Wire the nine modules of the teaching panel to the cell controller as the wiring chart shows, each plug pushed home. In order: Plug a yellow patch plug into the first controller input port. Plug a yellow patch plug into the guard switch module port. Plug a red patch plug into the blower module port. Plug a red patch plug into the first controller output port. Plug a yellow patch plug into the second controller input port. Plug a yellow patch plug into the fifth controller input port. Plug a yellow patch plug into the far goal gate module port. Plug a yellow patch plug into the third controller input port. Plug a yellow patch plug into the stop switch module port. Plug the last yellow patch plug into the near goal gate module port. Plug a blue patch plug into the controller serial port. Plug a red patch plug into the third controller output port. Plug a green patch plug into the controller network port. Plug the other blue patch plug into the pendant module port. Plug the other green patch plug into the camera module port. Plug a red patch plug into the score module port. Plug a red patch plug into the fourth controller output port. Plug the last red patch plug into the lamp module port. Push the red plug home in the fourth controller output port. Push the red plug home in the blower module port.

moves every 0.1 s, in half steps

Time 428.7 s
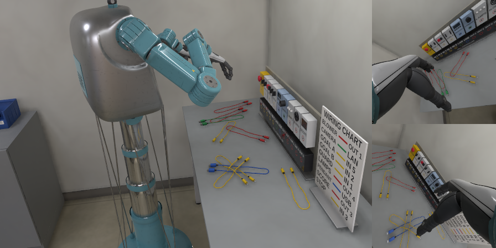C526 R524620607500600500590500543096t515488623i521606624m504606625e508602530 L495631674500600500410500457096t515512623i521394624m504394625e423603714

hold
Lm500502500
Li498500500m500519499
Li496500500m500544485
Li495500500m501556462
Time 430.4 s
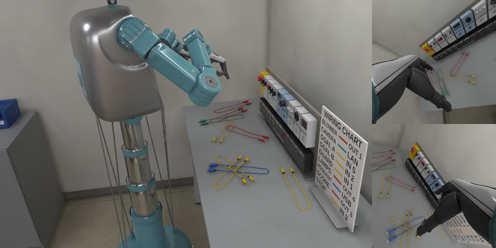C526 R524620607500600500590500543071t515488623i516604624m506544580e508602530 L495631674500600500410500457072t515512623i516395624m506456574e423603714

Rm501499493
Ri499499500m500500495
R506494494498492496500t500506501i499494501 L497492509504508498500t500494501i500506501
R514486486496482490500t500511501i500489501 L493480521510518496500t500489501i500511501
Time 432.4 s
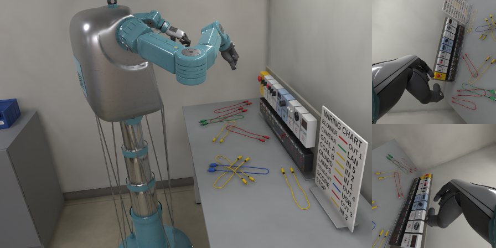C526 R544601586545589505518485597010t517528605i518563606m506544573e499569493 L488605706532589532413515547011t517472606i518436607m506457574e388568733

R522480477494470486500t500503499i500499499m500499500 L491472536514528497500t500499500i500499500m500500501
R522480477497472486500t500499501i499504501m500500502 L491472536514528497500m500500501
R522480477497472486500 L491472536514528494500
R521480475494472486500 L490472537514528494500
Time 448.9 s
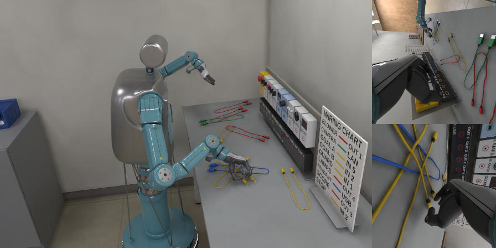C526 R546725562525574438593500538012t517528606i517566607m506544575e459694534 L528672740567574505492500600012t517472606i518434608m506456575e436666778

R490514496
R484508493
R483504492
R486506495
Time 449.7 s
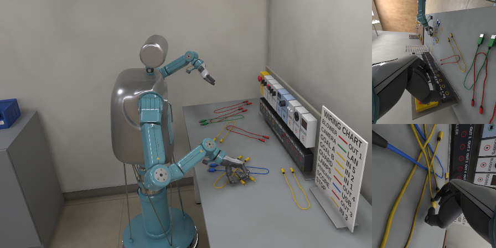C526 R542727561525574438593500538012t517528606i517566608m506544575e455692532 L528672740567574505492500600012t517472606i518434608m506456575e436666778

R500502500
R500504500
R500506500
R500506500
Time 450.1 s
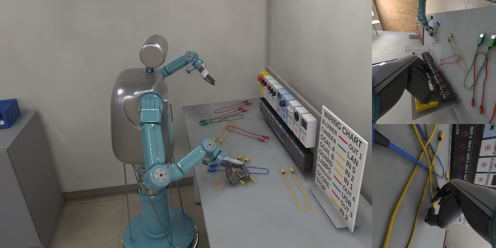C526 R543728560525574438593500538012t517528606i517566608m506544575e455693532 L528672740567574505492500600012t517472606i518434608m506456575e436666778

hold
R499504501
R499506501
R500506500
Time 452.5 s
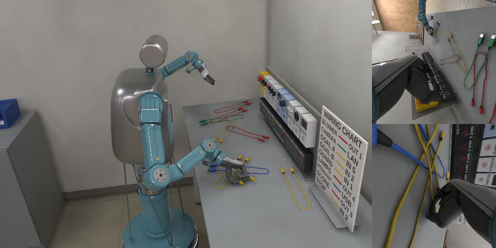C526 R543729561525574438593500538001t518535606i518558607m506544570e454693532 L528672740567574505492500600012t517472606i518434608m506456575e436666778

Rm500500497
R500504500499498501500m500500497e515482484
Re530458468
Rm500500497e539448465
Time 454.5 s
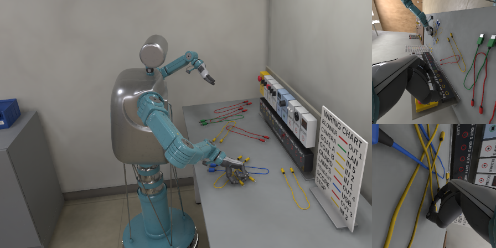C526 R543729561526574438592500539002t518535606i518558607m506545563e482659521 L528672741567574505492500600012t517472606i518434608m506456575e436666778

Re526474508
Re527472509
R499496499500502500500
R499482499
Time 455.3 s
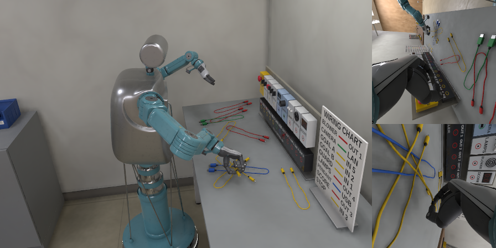C526 R539716564519575436596500528002t518534606i518558608m506545562e487651522 L528672740567574505492500600012t517472606i518434608m506456575e436666778

R467448540499534501500t501509496i502491495e569492546
R466454542499536501500t501511495i502489494m500500501e571498553
R466462545500536500500t501512494i502488493e579482567
R466470545500536500500t501514492i503486491e593432591
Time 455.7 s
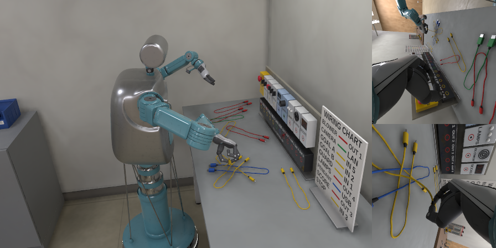C526 R531707573502575434600500503002t518534606i520557608m506546563e502649533 L528672740567574505492500600012t517472606i518434608m506456575e436666778

R467472540497536500500t501515491i503485490e589404607
R467474538497538500500t502516491i502484490e569412607
R466482539499540501500e551438601
R467488540499540501500e538460591
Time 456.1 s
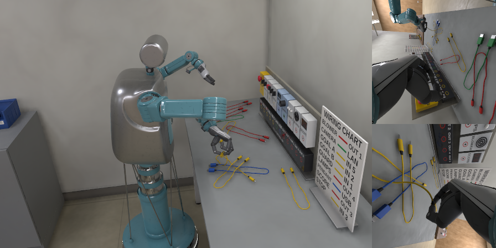C526 R523702582484574435597500476002t518534606i518557608m506546563e517632554 L528672740567574505492500600012t517472606i518434608m506456575e436666778

R466494542500538500500e529474580
R466500545500538500500e523484574
R464508546500538500500e519486576
R466512545500536500500e513484573
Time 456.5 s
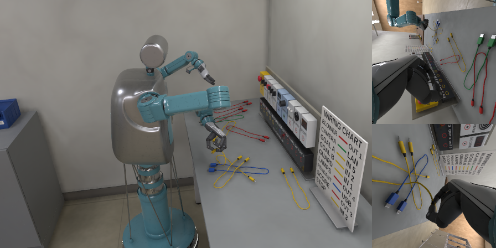C526 R515703591467574442587500450002t518534606i518557608m506546563e522628571 L528672740567574505492500600012t517472606i518434608m506456575e436666778

R466518545500536500500e509486572
R469522545500536500500e507502562
R470528546501536501500e507524548
R473534546501536501500e507538539
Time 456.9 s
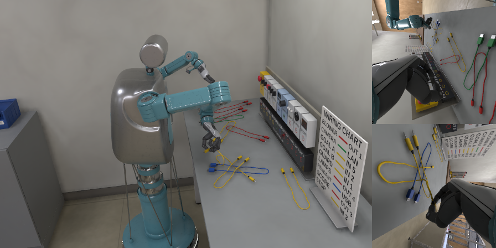C526 R508708602452574453570500429002t518534606i518557608m506546563e524629584 L528672740567574505492500600012t517472606i518434608m506456575e436666778

R476542546500536500500
R477548547500536500500
R480556542501532501500
R485564530501524501500
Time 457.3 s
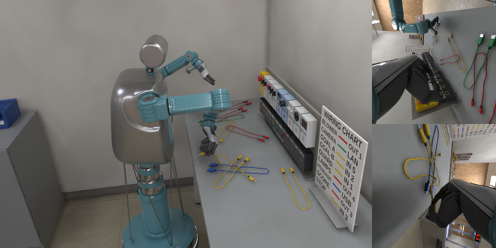C526 R503719611442574466551500414002t519534606i518557608m506546563e525639592 L528672740567574505492500600012t517472606i518434608m506456575e436666778

R492560517500516500500
R497546509e497544506
R499530501
R500514500t500516491i503485490
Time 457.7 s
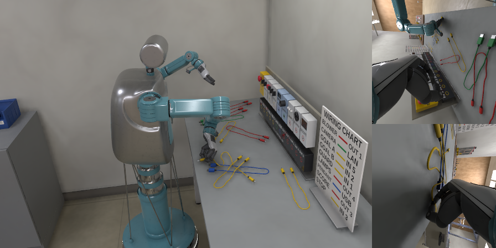C526 R502728613440574469546500411002t519534606i518557608m506546563e524649594 L528672740567574505492500600012t517472606i518434608m506456575e436666778

Rt500511494i503489493m500500499
Rt499508496i501492495
Rt500508496i499491495
Rt502510496i498490495
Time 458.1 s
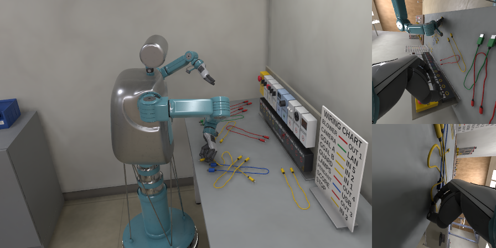C526 R502728613440574469546500411002t517534606i518557608m506546562e524649594 L528672740567574505492500600012t517472606i518434608m506456575e436666778

Rt502508497i501492496
Rt501506498i501494497
R500500500501500499500t500502499i500498499
Rt499500500i500501500
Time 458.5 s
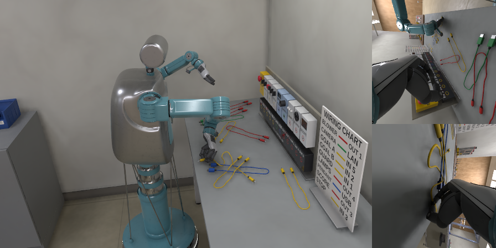C526 R502728613441574469547500411003t517534607i518557608m506546562e524649594 L528672740567574505492500600012t517472606i518434608m506456575e436666778

Rt500499500i500502500
R499496499t499497501i499502500
R499484499t500497499i500502499
R500472500t500493500i499507499m500499502
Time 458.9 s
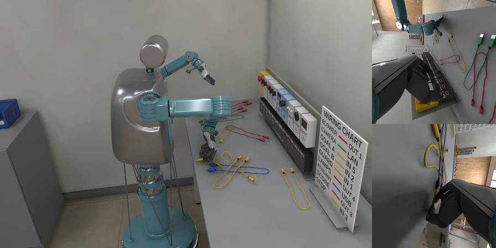C526 R502726613441575469547500412007t517531607i518560608m506546562e525648593 L528672740567574505492500600012t517472606i518434608m506456575e436666778

R500460500t500496500m500499506
R500452500t500498500
R501456499m500500506
R500468500m500500506
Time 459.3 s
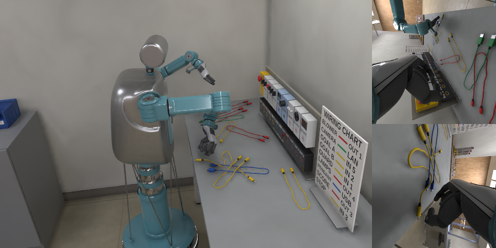C526 R502717613441575469547500412013t517528607i517566608m506544569e525642591 L528672740567574505492500600012t517472606i518434608m506456575e436666778

R500482500
R500492500m500499504
hold
hold
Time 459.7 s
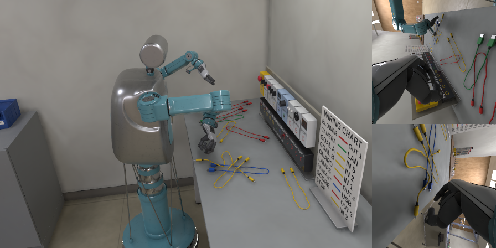C526 R502715613441575469547500411012t517528607i517566608m506543574e525640591 L528672740567574505492500600012t517472606i518434608m506456575e436666778

hold
hold
hold
hold
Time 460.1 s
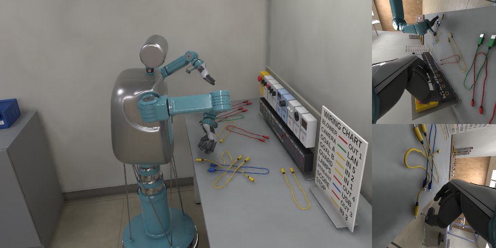C526 R502715613441574469546500411012t517528607i517566608m506543574e525640591 L528672740567574505492500600012t517472606i518434608m506456575e436666778

hold
R514490491500492500500
R531478482500484500500
R547466473500478500500
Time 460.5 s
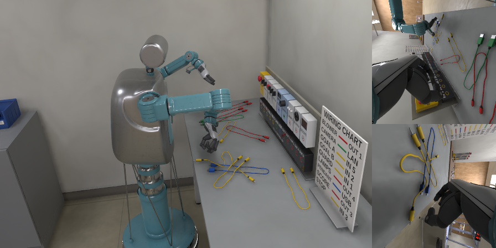C526 R506712610443574465553500415012t517528607i517566608m506543574e525638589 L528672740567574505492500600012t517472606i518434608m506456575e436666778

R560460466500472500500
R567454462500466500500
R568452460500464500500e489436473
R567454462499462499500e485428481
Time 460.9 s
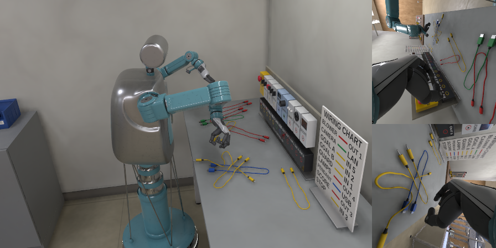C526 R521702601454575452572500431012t517528607i517566608m506543574e524627583 L528672740567574505492500600012t517472606i518434608m506456575e436666778

R564458464499462499500e483430483
R560460466500462500500e477430481
R559462467500464500500e478444471
R554466472500464500500e481462465
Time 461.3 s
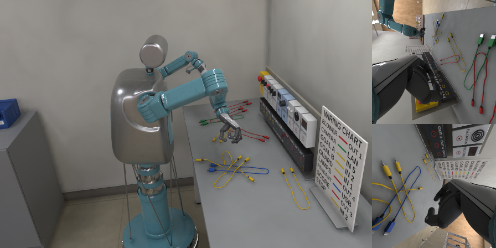C526 R534694594469574441588500453012t517528607i517566608m506543574e519614578 L528672740567574505492500600012t517472606i518434608m506456575e436666778

R552468475500464500500e481468459
R549470475499462499500e482480452
R546472475500462497500e480486448
R543474478501464499500
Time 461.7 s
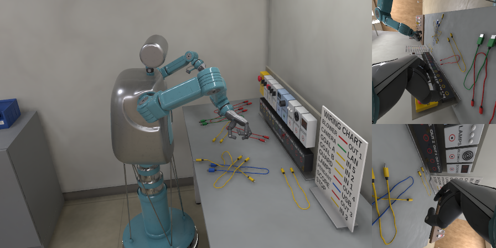C526 R546688588486575435598500480012t517528607i517566608m506543574e515609568 L528672740567574505492500600012t517472606i518434608m506456575e436666778

R541476481500464500500
R538478484500464500500e478496448
R535482484500464500500e479510438
R532484486500462500500e477518434
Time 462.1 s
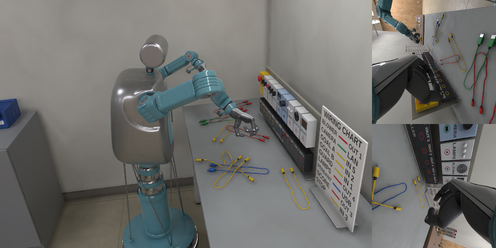C526 R554683585504574433600500506012t517528607i517566608m506543574e510608557 L528672740567574505492500600012t517472606i518434608m506456575e436666778

R528488488500462500500e476524436
R527488489501464499500e473528436
R525490491501464499500e472534437
R522492494500464500500e472534443
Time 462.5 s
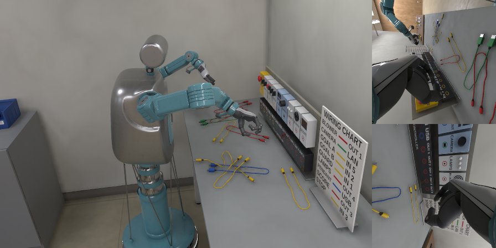C526 R561681583522575437594500533012t517528607i517566608m506543574e505613543 L528672740567574505492500600012t517472606i518434608m506456575e436666778

R518496495500464500500e470536447
R517496497500464497500e466536446
R517498497501462499500e466538454
R513502498500462500500e465536456
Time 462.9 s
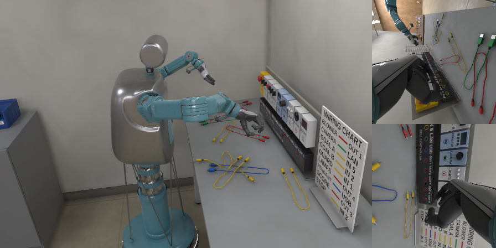C526 R565680583539574446582500558012t517528607i517566608m506543574e498621532 L528672740567574505492500600012t517472606i518434608m506456575e436666778

R509504503500464500500e468528464
R506506506500464500500
R506506506500464500500
R503508506500464500500
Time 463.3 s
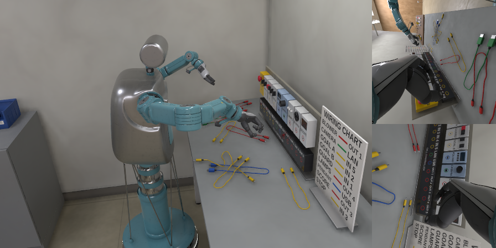C526 R567681584552574458563500578012t517528607i517566608m506543574e491626526 L528672740567574505492500600012t517472606i518434608m506456575e436666778

R500512508500464500500e474526475
R497514511501462501500
R496516510501462501500
R495516511500464500500
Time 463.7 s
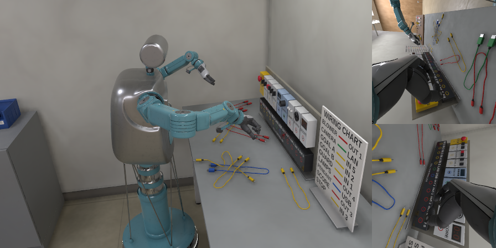C526 R566684587561574474539500592012t517528607i517566608m506543574e486630522 L528672740567574505492500600012t517472606i518434608m506456575e436666778

R493516513500464500500e490512490
R493518516500464500500e491516492
R490520516500462500500e494514494
R490518516500462500500e499510499
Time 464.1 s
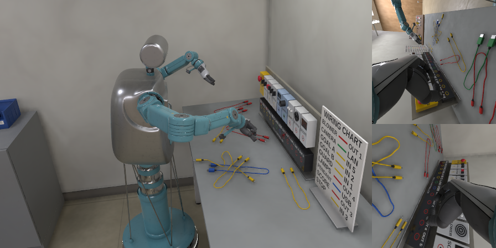C526 R565688591566575491513500599012t517528607i517566608m506543574e485633520 L528672740567574505492500600012t517472606i518434608m506456575e436666778

R490518516500464500500e503506500
R492520514500464500500
R493520516500462500500
R492516517500462500500
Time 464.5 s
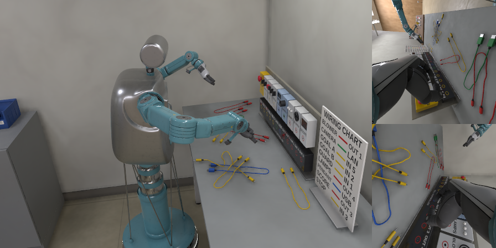C526 R563692595566574509486500599012t517528607i517566608m506543574e486635521 L528672740567574505492500600012t517472606i518434608m506456575e436666778

R489518517500462500500
R489518517500462500500
R490518516500462500500
R492518517501462499500
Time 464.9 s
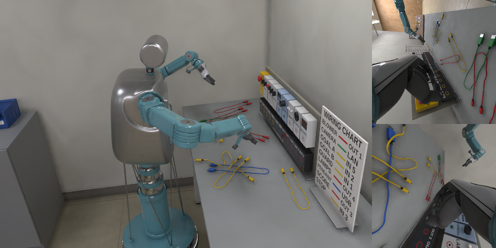C526 R561696599561575527460500592012t517528607i517566608m506543574e489640522 L528672740567574505492500600012t517472606i518434608m506456575e436666778

R492518517501462499500
R490520516500464500500
R490520516500464500500e529508522
R490518516500464500500
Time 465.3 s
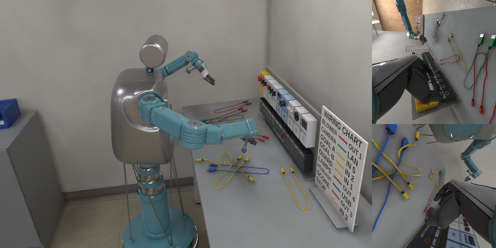C526 R559700603552574543436500577012t517528607i517566608m506543574e495644526 L528672740567574505492500600012t517472606i518434608m506456575e436666778

R490522516500464500500
R492538514500466500500
R493554513499470499500e528546529
R496560510499480499500e516554524
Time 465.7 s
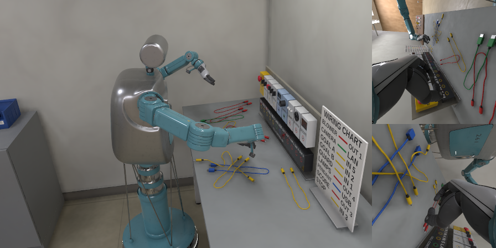C526 R556709607540574554420500560012t517528607i517566608m506543574e501649532 L528672740567574505492500600012t517472606i518434608m506456575e436666778

R499556504500490500500e510542518
R500532500e503526508
R500512500e497516503
R500502500
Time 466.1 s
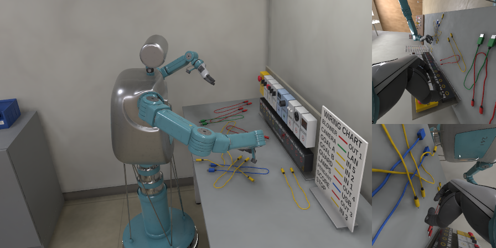C526 R556715607539574555418500558012t517528607i517566608m506543574e502656535 L528672740567574505492500600012t517472606i518434608m506456575e436666778

hold
hold
hold
hold
R499518499499508501500
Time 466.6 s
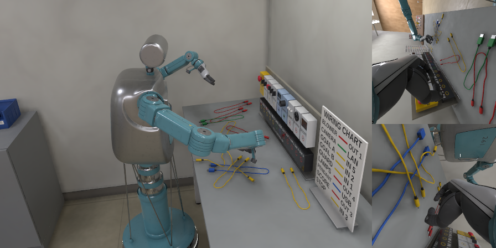C526 R556715607539574555418500558012t517528607i517566608m506543574e502656535 L528672740567574505492500600012t517472606i518434608m506456575e436666778

R499536499497514500500
R499542499499514499500
R499538499500510500500
R500530500
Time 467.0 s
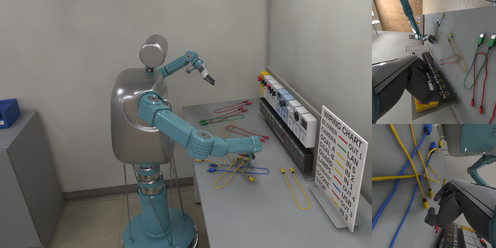C526 R556723607543575551424500565012t517528607i517566608m506543574e500660534 L528672740567574505492500600012t517472606i518434608m506456575e436666778

R504524498
R507514496
R508508491
R511504491
